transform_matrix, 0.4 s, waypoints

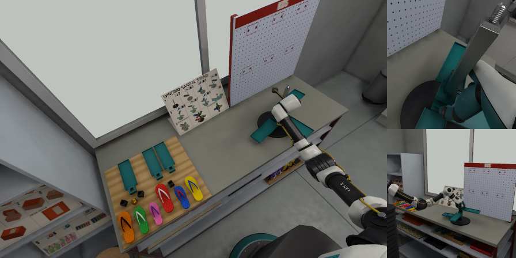R 564 -618 163, 33 -4 -94, 1 -100 4, 59, tips 15 12 124, 24 83 126, 6 88 125, -10 40 61, -22 40 56. Base. Camera 244 192 1025, 53 -31 -79, -63 -76 -12
matrix: 0.944 0.005 0.330 0.564 0.018 -0.999 -0.035 -0.618 0.329 0.039 -0.943 0.163; gripper: 0.059; thumb: 0.015 0.012 0.124; index: 0.024 0.083 0.126; middle: 0.006 0.088 0.125; ring: -0.010 0.040 0.061; little: -0.022 0.040 0.056
base: 0.000 0.000 0.000

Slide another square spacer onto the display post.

matrix: 0.944 0.007 0.330 0.527 0.020 -0.999 -0.038 -0.600 0.330 0.042 -0.943 0.193; gripper: 0.055; index: 0.024 0.081 0.125; middle: 0.006 0.082 0.125; ring: -0.010 0.040 0.065; little: -0.021 0.040 0.059
base: 0.000 0.000 -0.001
